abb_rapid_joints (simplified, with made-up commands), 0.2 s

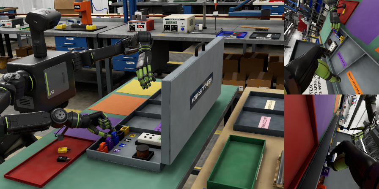R joints 69 72 -84 128 -145 16 157, 488 -166 54, 88 8 -47, -4 99 9, 10, tips 15 30 124, 15 66 126, 6 45 63, -10 43 56, -22 42 51. L joints 100 47 -78 96 106 -66 -46, 525 130 183, 41 1 -91, -2 100 1, 90, tips 15 6 124, 21 -99 126, 4 -100 126, -13 -100 122, -28 -100 105. Torso joints 290. Base. Camera 1185 -1250 679, -42 84 -34, 90 44 -5
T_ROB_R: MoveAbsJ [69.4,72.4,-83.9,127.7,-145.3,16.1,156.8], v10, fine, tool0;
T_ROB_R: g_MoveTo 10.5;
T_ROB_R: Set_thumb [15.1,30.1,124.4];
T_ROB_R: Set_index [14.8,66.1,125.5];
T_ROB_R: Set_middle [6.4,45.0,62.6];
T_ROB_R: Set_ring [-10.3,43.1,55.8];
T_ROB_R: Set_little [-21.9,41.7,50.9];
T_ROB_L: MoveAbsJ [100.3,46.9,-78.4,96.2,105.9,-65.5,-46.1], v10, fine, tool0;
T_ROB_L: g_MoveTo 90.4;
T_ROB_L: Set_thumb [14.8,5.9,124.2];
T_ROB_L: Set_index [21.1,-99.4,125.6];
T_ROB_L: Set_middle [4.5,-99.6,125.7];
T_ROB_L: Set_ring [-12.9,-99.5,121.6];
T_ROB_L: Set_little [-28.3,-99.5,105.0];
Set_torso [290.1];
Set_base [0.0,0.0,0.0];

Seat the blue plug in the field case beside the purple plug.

T_ROB_R: g_MoveTo 7.6;
T_ROB_R: Set_thumb [15.1,30.6,123.9];
T_ROB_R: Set_index [14.8,65.7,125.1];
T_ROB_R: Set_middle [6.4,45.1,62.6];
T_ROB_R: Set_ring [-10.4,43.4,55.7];
T_ROB_R: Set_little [-21.5,41.7,50.8];
T_ROB_L: Set_thumb [14.9,5.2,124.2];
T_ROB_L: Set_index [21.0,-98.5,125.6];
T_ROB_L: Set_middle [4.5,-99.8,125.7];
T_ROB_L: Set_ring [-12.8,-99.2,121.5];
T_ROB_L: Set_little [-28.2,-99.7,105.1];
